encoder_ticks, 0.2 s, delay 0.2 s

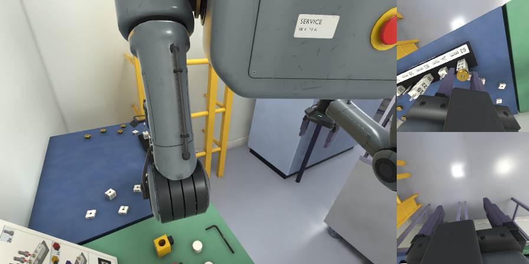R joints -20 8 5 125 32 -108 27, 300 -341 136, 0 0 -100, -87 -50 0, 94. L joints -30 -8 11 129 -9 -98 -105, 251 276 103, 0 0 -100, -98 19 0, 40. Torso joints 607. Base. Camera -340 197 538, 86 -8 -50, -7 -100 3
1824,2143,2107,3469,2412,815,2358,94,1704,1960,2168,3515,1947,930,854,40,607,0,0,2048

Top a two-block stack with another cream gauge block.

1824,2143,2107,3469,2412,815,2358,94,1714,1949,2172,3575,1948,863,842,40,607,0,0,2048
